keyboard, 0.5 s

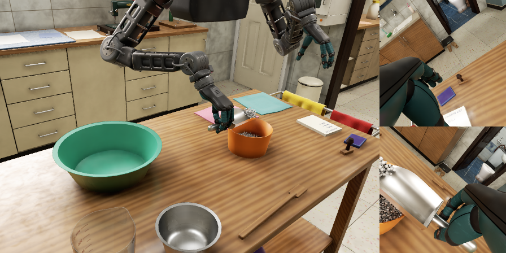R 123 473 908, 3 100 -2, 76 -4 -65, 0, tips 17 43 124, 22 61 123, 6 33 83, -13 58 123. L 485 314 1176, 0 100 0, -64 0 77, 96, tips 15 12 123, 21 -106 124, 4 -106 125, -13 -107 122. Camera 602, 2 47 88, 100 -5 0

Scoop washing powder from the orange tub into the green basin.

R> a101 r6 s34 k1 j1
